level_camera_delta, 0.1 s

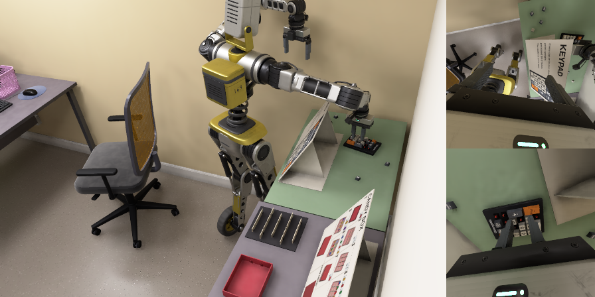R 486 1136 1460, 0 100 0, -79 0 61, 30. L 236 775 1643, 0 100 0, 67 0 -74, 110. Base. Camera 1197, -8 61 79, 99 12 0

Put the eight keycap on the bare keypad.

R492496443500494500500 L500500499 B500500500
